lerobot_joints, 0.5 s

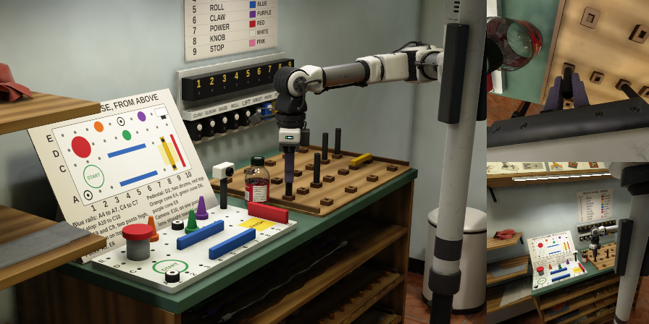R joints 30 85 -96 122 -97 87 36, 587 212 68, -1 0 -100, 83 -56 -1, 15. Torso joints 649. Base. Camera -830 1109 568, 85 -46 -27, -48 -88 1
{"j1.pos": 30.1, "j2.pos": 84.9, "j3.pos": -96.4, "j4.pos": 121.9, "j5.pos": -97.4, "j6.pos": 87.2, "j7.pos": 36.4, "grip.pos": 14, "t1.pos": 648.6, "forward.pos": 0.0, "left.pos": 0.0, "turn_left.pos": 0.0}

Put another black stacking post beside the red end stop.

{"j1.pos": 25.9, "j2.pos": 89.3, "j3.pos": -88.8, "j4.pos": 125.2, "j5.pos": -89.5, "j6.pos": 91.1, "j7.pos": 38.0, "grip.pos": 0, "t1.pos": 648.6, "forward.pos": 0.0, "left.pos": 0.0, "turn_left.pos": 0.0}
